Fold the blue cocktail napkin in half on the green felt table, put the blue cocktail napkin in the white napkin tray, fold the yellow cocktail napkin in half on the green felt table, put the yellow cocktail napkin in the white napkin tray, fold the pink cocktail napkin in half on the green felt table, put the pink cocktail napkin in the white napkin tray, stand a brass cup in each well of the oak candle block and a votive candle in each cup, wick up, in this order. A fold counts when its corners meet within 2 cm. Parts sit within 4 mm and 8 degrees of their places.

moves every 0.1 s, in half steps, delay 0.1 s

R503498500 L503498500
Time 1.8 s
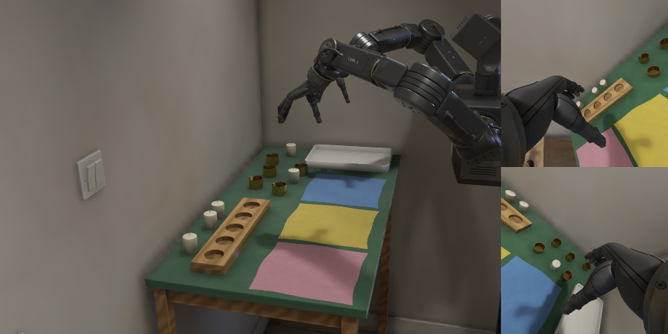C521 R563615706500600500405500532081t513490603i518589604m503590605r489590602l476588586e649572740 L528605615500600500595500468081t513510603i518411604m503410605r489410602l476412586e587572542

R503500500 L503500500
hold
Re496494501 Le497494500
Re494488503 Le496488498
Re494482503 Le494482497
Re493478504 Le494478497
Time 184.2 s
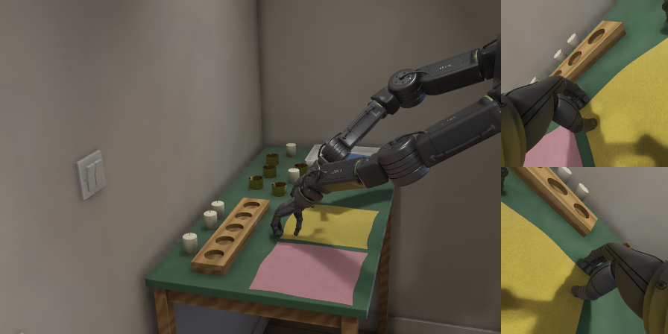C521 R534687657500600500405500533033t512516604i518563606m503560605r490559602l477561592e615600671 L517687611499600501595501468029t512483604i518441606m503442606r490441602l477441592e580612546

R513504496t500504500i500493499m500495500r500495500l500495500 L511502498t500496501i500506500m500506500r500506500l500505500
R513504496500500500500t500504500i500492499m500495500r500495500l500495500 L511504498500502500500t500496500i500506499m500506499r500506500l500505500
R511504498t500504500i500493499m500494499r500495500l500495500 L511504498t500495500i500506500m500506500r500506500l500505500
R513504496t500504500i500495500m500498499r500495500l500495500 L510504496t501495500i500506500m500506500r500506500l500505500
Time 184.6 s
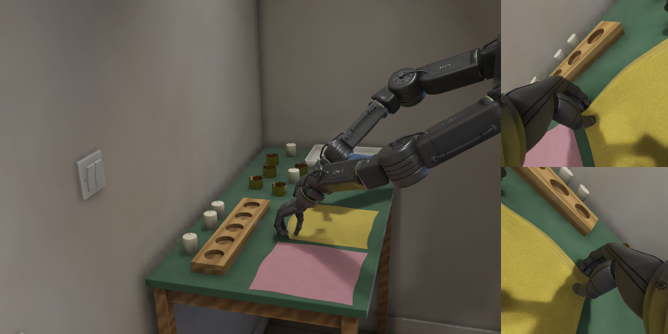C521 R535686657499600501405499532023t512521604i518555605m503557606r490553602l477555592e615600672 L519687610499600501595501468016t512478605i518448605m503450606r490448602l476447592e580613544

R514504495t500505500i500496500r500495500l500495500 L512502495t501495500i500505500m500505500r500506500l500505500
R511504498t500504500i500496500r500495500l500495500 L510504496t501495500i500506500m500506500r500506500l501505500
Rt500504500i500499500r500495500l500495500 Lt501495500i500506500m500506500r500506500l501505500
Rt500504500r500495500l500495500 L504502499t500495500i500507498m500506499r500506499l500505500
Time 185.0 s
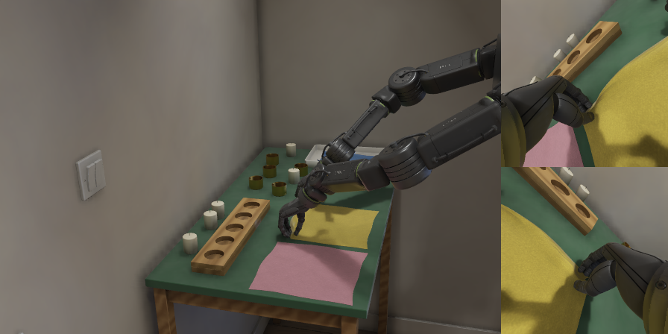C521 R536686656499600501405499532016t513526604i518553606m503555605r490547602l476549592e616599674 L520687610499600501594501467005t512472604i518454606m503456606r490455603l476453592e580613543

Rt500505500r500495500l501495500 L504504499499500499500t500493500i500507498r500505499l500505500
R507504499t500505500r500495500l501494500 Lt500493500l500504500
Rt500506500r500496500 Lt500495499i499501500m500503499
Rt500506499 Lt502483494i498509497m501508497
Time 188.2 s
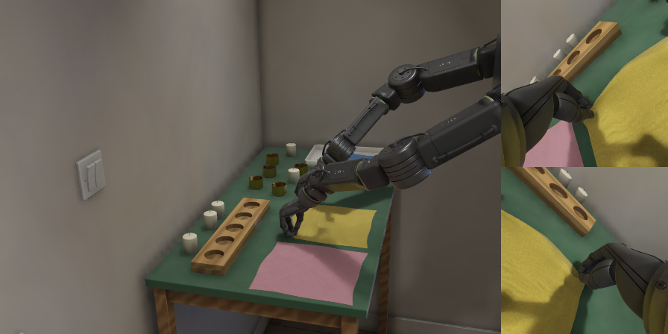C521 R536683656499600500405499532014t511531604i518554605m503561605r489559603l476562593e616598675 L520686610499600500594501467000t512469606i518458605m503459607r489462602l477460592e580613543

R496480501r500506500l501505499
R496486501t500494500
R499492501500502500500r500503500
R500496500
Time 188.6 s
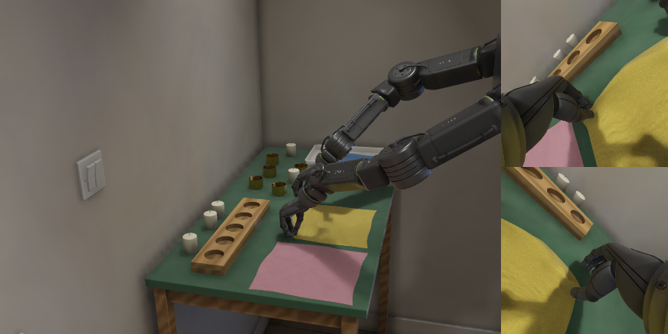C521 R536680657499600500405499532043t512512604i518567605m503567605r489567603l477569592e616596676 L520686610499600500594501467000t512469606i518458605m503459607r489462602l477460592e580613543

hold
hold
R501502499
R502512496
R502522496501500501500
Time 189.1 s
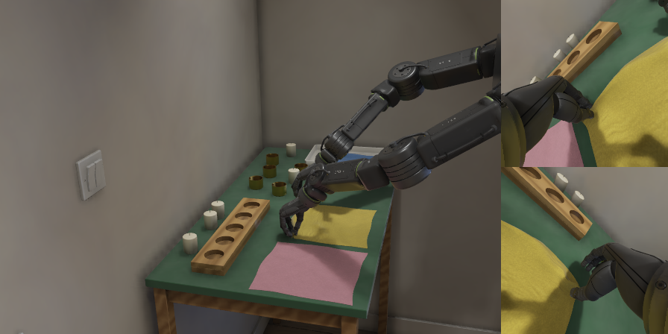C521 R535680657499600500406499533043t512512605i518567605m503567605r489568602l477570592e616596676 L520686610499600500594501467000t512469606i518458605m503459607r489462602l477460592e580613543

R503530494
R503530494
R503528494500500503500
R502522496
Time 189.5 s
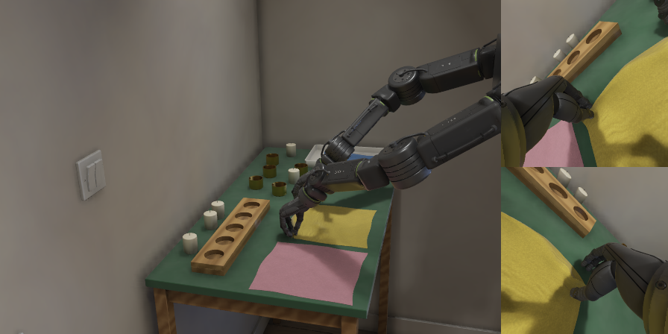C521 R535685656498600501406498533043t512512605i518567605m503567605r489568602l477570592e616599674 L520686610499600500594501467000t512469606i518458605m503459607r489462602l477460592e580613543

R502514496
hold
R503508500
R503506500t502500500
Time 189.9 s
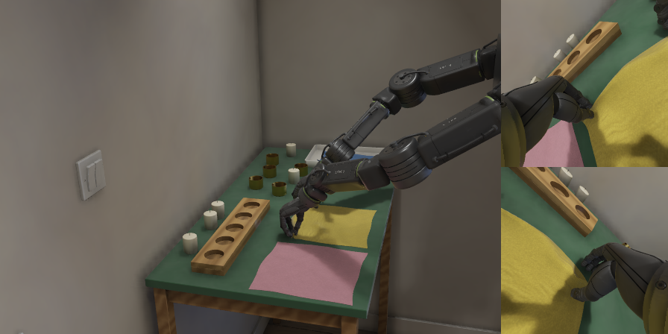C521 R535686655498600500406498533043t511512605i518567605m503567605r489568602l477570592e616601673 L520686610499600501594501467000t512469606i518458605m502459607r489462602l477460592e580613543

R503504500
Rt503500500
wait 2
R501502499t501505500i500495500m500495500r500495500l500495500
R503502497
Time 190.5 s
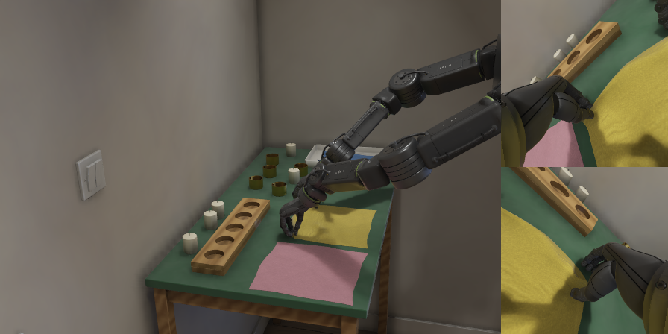C521 R535686656498600500406498533043t512512604i518567605m503567605r489568602l477570592e616601673 L520686610499600500594501467000t512469606i518458605m502459607r489462602l477460592e580613543

R506502497i500495500m500495500r500495500l500495500
R506502497t501505500i500496500m500495500r500495500l500495500
R507502499i500496500m500495500r500495500l500495500
R506502497500498500500t501504500i500496500m500495500r500495500l500495500
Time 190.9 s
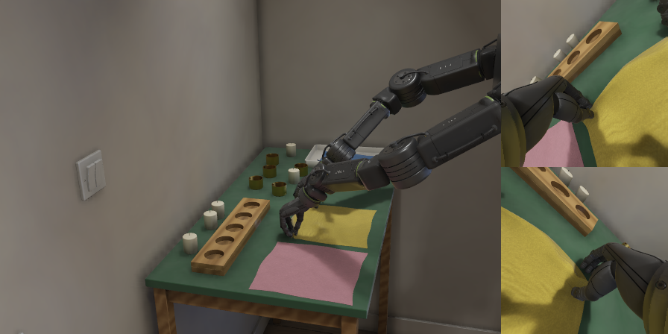C521 R536686655498600500406498533035t511514604i518562605m503561605r489562602l477563592e616600673 L520686610499600501594501467000t512469606i518458605m502459607r489462602l477460592e580613543

R507502499t501505500i500496500m500495500r500494500l500495500
R507502499i500496500m500495500r500494500l500495500
R507502499501500499500t501505500i500496500m500495500r500494500l500495500
R506502497t501505500i500496500m500495500r500494500l500495500
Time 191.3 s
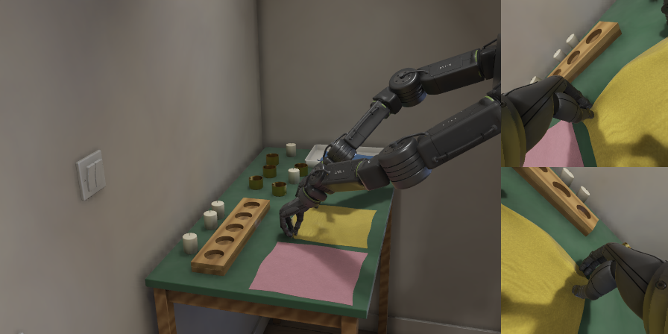C521 R537686655498600500405498532026t512517604i518557605m504555605r489554602l477557592e617600674 L520686610499600501594501467000t512469606i518458605m502459607r489462602l477460592e580613543

R507502496t501505500i500496500m500495500r500494500l500495500
Rt501506500i500496500m500495500r500494500l500495500
R507502499t501506500i500496500m500495500r500494500l500495500
Rt501506500i500496500m500494500r500494500l500495500
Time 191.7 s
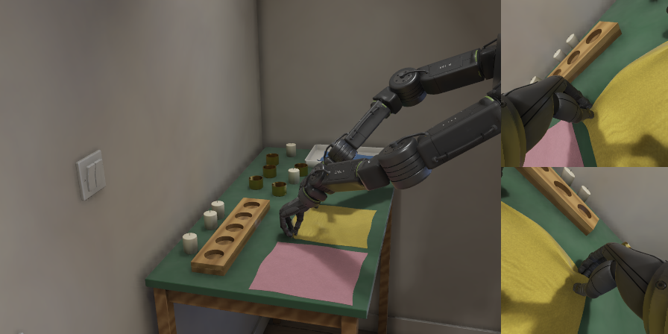C521 R538686655499600501405498532017t511521605i518552605m504549606r489547603l477551592e617600674 L520686610499600500594501467000t512469606i518458605m502459607r489462602l477460592e580613543

Rt501507500i500496500m500494500r500494500l500495500
Rt501508499i500496500m500494499r500495499l500495500
Rt501508499i500495500m500495499l500495500
Rt500507499i500495500m500499499l500495500
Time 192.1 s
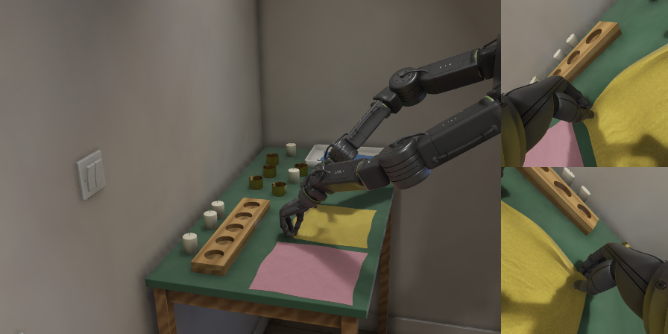C521 R538686655498600501405498532007t512526605i518547605m503544606r489540603l477545592e617600675 L520686610499600501594501467000t512469606i518458605m503459607r489462602l477460592e580613543

Rt500507500i500495500
Rt500502500i500494499
hold
Rt501515495i499493497m500495498
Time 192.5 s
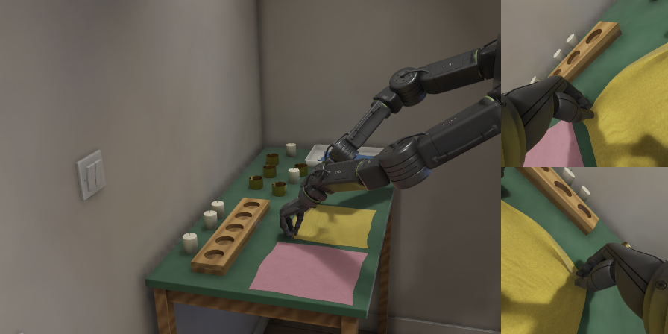C521 R538686655498600501405498532001t512530605i518543606m503543605r489539602l476540592e617600675 L520686610499600501594501467000t512469606i518458605m502459607r489462602l477460592e580613543

Rt503527489i498488495m501492497
Rt505535481i497483491m501490495
hold
Rt505534482
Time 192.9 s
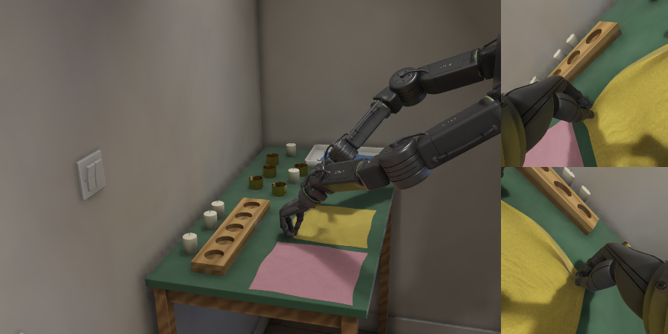C521 R538686655498600501405498532000t512531605i518541605m504542605r489539602l476540592e617600675 L520686610499600501594501467000t512469606i518458605m502459607r489462602l477460592e580613543

R501502499
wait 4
L506504497
R507494496501500501500 L510498496500500503500
R514486495500500503500 L516488494
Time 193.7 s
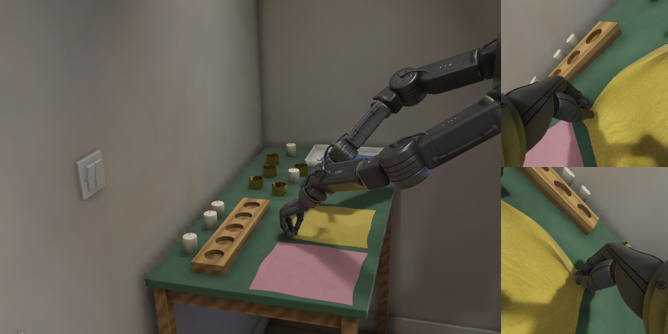C521 R538686655498600501405498532000t513533605i518542605m506542605r489539602l476540592e617600675 L520686610499600500594501467000t512469606i518458605m502459607r489462602l477460592e580613543

R526472490501500507500 L526474490503498506500
R535460487502500509500 L536460486502498509500
R540454485504500510500 L543454485504500510500
R543454485502500511500 L545454483504500513500
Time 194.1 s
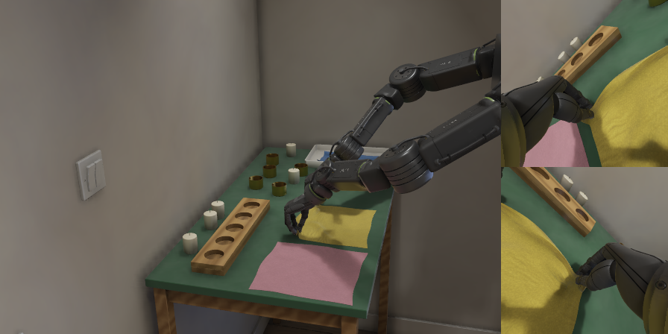C521 R542682653495600502405495532000t513533605i519542605m506542605r489539602l476540592e619598679 L524682608495600501595505468000t512469606i518458605m502459607r489462602l477460592e580613537

R542454486504500513500 L545456483505500514500
R542454486505500514500e518482532 L546456485505500514500
R542458486505500514500e517486528 L546458485506500516500
R543460485505500517500e517490525 L549460482505500517500
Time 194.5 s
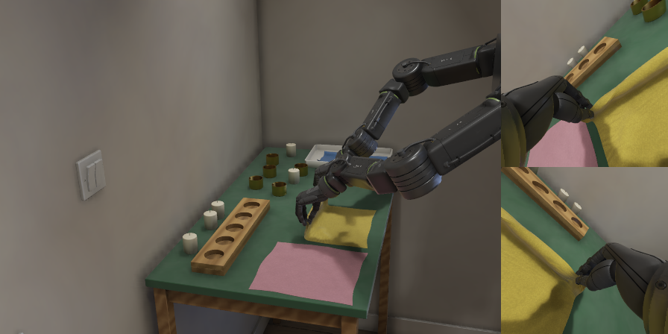C521 R548675651487599505406487532000t513533605i519542605m506542605r489539602l476540592e622595686 L531675606487599504594513468000t512469606i518458605m502459607r489462602l477460592e581612528

R545468483506500519500e516496520 L552468482506500519500
R546476482506500521500e515504516 L553476481506500519500
R546488482506500521500 L555488482508500520500
R546498485506500521500 L552498482506500521500e520516471
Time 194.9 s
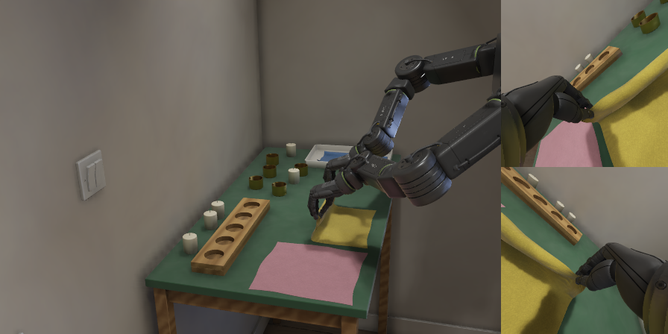C521 R555669648477597508408475531000t513533605i519542605m506542605r489539602l476540592e625593690 L539670603477597507592524469000t513469606i518458605m502459607r489462602l477460592e583613520

R544508486508500520500 L550508484506500521500
R543514485506500521500 L550514484506500521500
R543520485508500523500 L550520484508500520500
R545524483508500523500 L550524481509500522500
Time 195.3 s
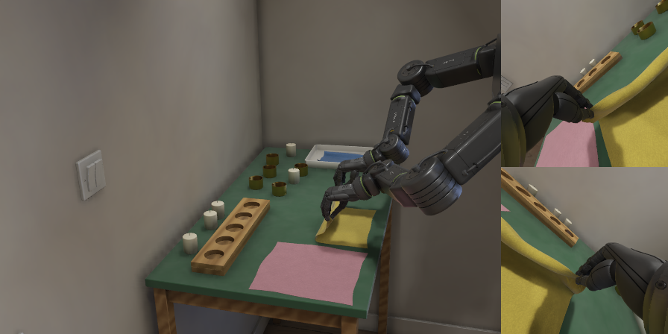C521 R561670646465593512412463530000t513533605i519542605m506542605r489539602l476540592e628598691 L546671600465593511588536470000t513469606i518458606m502459607r489462602l477460592e587616516

R545530483508500520500e526562490 L549530482508502520500
R542536483506500519500e534570490 L547536484506500519500
R537542487504500516500e537570487 L542540486505500517500t504466481
R532542490504500513500e537566487 L536540489505500514500
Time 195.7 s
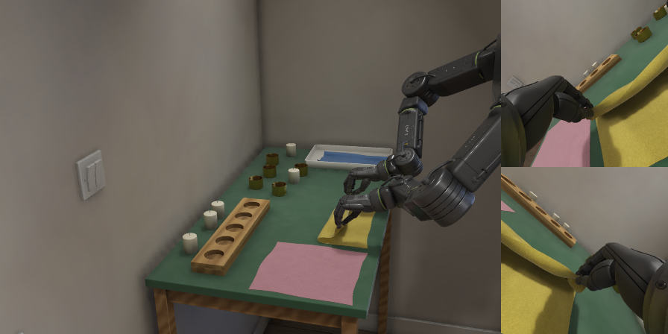C521 R568675644455588516417452528000t513533605i519542605m506542605r489539602l476540592e631607690 L554676597455588515584547472000t513467605i518457606m503461606r489462602l477460592e592621513

R523536492504500510500e533554489 L527536491504500510500
R517528495e526542490 L521528494503500506500
R511518498501500504500 L513518496501500504500
R507508499
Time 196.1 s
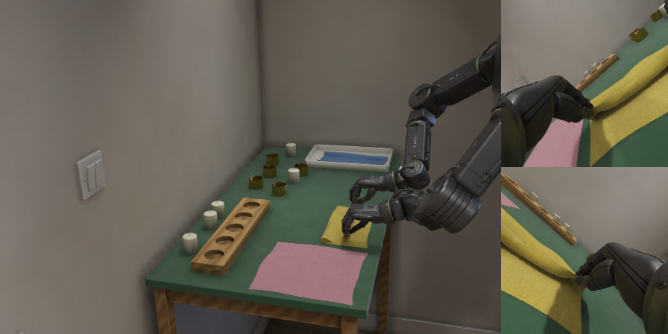C521 R571681642451585517419448527000t513533605i519542605m506542605r489539602l476540592e637616688 L558681596450585517581552473000t513467605i518457606m503461606r489462602l477460592e596625513

hold
hold
L501498499
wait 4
R507500496499500496500 L506498497499500496500
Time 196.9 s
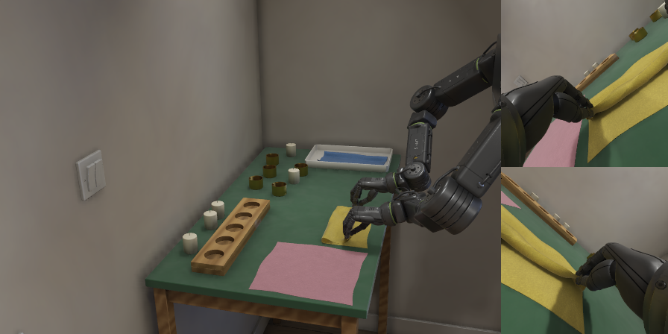C521 R571682642450585517420447527000t513533605i519542605m506542605r489539602l476540592e638617688 L558682596450585517580553473000t513467605i518457606m503461606r489462602l477460592e597626513

R513500496496500493500e510504505 L512498495498500491500
R517500495495500488500e515506508 L516500494495500486500
R521500494494500484500e519506509 L519500494494500484500
R521502494494500481500e518506508 L519500494494500481500
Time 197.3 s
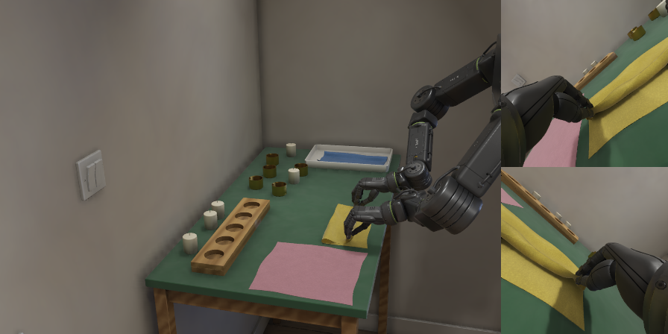C521 R573682642453587516418450528000t513533605i519542605m506542605r489539602l476540592e639618688 L559682595453587516582549472000t513467605i518457606m503461606r489462602l477460592e597625512

R520502492494500481500e515506508 L520500495494502481500
R517504495495500483500e515506508 L517502495494502481500
R514502495494500484500e514504506 L516502496495500483500
R513502496496500487500e510502505 L510502496496500487500
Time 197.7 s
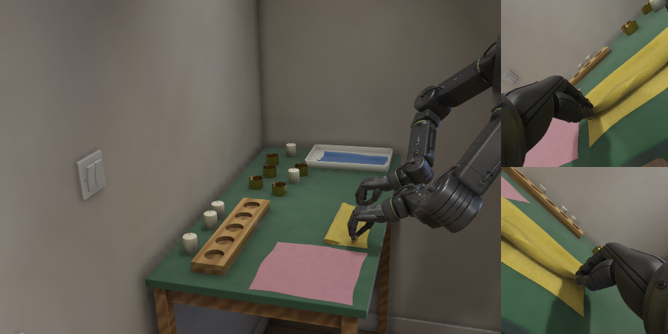C521 R576683641462592513413460530000t513533605i519542605m506542605r489539602l476540592e642619690 L562683594463592513587540470000t513467605i518457606m503461606r489462602l477460592e596624511

R510502496496500490500 L509502498496500490500
hold
hold
hold
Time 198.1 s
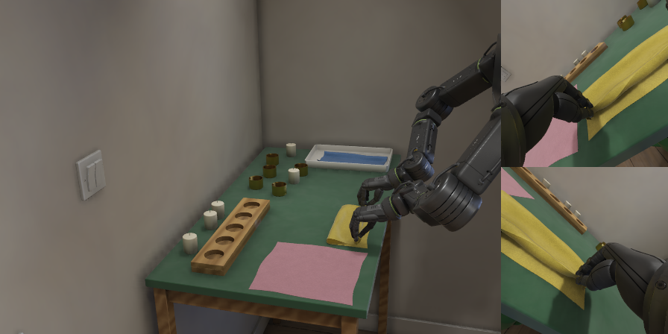C521 R578683640468594511411467531000t513533605i519542605m506542605r489539602l476540592e643619690 L564683594469594511589533469000t513467605i518457606m503461606r489462602l477460592e595623510

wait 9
Rt504528486i497486493m499493496r500502501l499503500 Lt503470484i497516492m501506495r500497501l499498501
Rt501509495i499501499m498505499r499513502l498512502 Lt501490495i499500499m500491501r499490502l497491502
Rt500486500i499518500m499517500r498524502l498522501 Lt500513499i500482501m499477501r499477501l499478501
Rt500478500i499523500m499519500r499524500l501526499 Lt500523500i500478499m501474500r500475500l500476500
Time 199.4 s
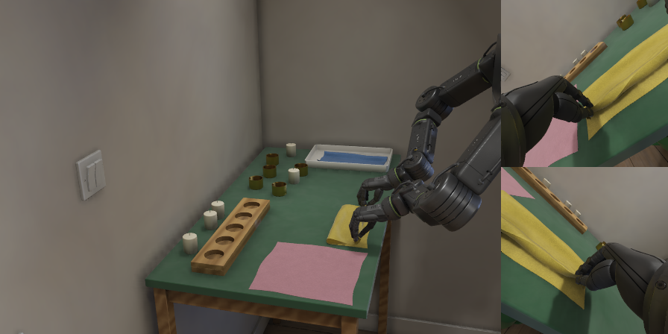C521 R578683640469594511411467531000t513534604i519543606m505544605r489542603l475543592e643619691 L564683594469595510589533469000t513466605i519456606m502460605r489459603l475457593e595623510

Rt500475501i499519500m499515500r501516499 Lt500527501i499479499m501482499l502483499
Rt500486500i499512499m499511500l502509499 Lt500515500i499489499m502490499r501490499l501493499
Rt500495500i499505500r502504499l501503500 Lt500505500l502495499
Ri500502500r501502499l501501500
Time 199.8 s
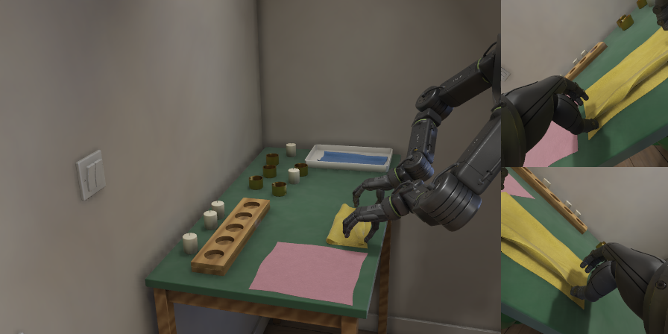C521 R578683640469594511411467531040t513512604i518565605m504564605r489566603l476568592e643619691 L564683594469595510589533469042t513489604i518433605m503435605r489434603l476434593e595623510

Lt500499500
Rt500501500
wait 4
R503498506496500490500 L500498497496500490500
R504498510492500480500 L499498496494500481500
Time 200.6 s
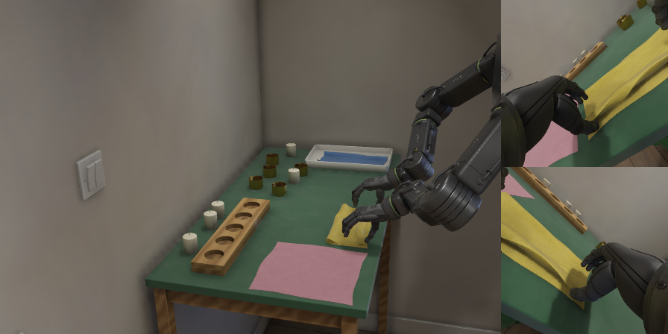C521 R578683640469594510411467531043t513512604i518567605m503567605r490568602l477569592e643619690 L564683594469595510589532469044t513489604i518433605m504433605r489432602l477431592e595623510

R502498514491500470500 L496498496491500473500e477476505
R501498513489500467500 L494500497489500467500
R501498510489500464500 L496500498489498464500
R501500507489500464500 L496502498487498463500
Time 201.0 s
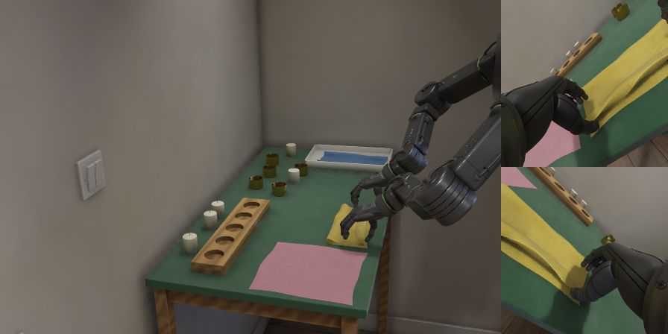C521 R579684642484599505407483532043t513512604i518567605m503567605r490568602l477569592e643616693 L564684593484599505593517468044t513489604i518433605m504433605r489432602l477431592e592620511

R501502504489500464500 L500502500489500464500
R501504501487500465500e477476502 L500504500489500464500
R503504500489500470500 L503506500490500468500
R503504500491500476500 L503504500491500476500
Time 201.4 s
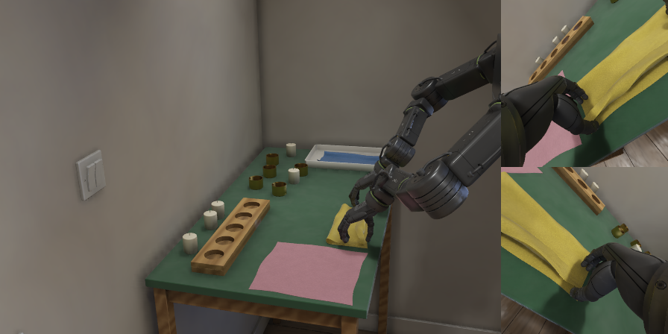C521 R579684642505600499406505532043t513512604i518567605m503567605r490568602l477569592e640612694 L564685593505600498595495468044t513489604i518433605m504433605r489432602l477431592e589617513

L503502500495500486500
R501500499498500491500
hold
hold
